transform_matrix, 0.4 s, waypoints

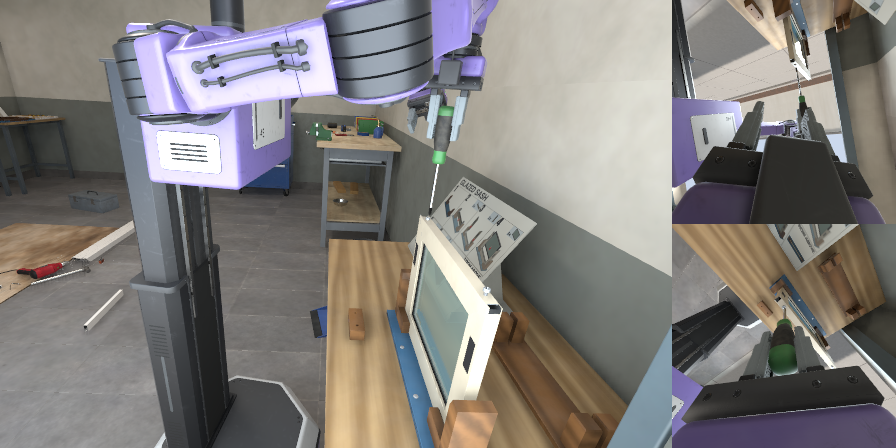R 466 -41 442, -1 1 -100, 94 -34 -1, 30. L 461 220 439, -12 -85 -52, 89 -33 33, 55. Base. Camera 353 -678 496, -11 92 -37, 99 13 5
right matrix: 0.337 0.941 -0.008 0.466 0.941 -0.337 0.005 -0.041 0.002 -0.009 -1.000 0.442; gripper: 0.030
left matrix: 0.447 0.887 -0.118 0.461 0.422 -0.325 -0.846 0.220 -0.789 0.329 -0.519 0.439; gripper: 0.055
base: 0.000 0.000 0.000

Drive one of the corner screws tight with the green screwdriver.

right matrix: 0.203 0.979 -0.009 0.465 0.979 -0.203 0.004 -0.038 0.002 -0.009 -1.000 0.434; gripper: 0.000
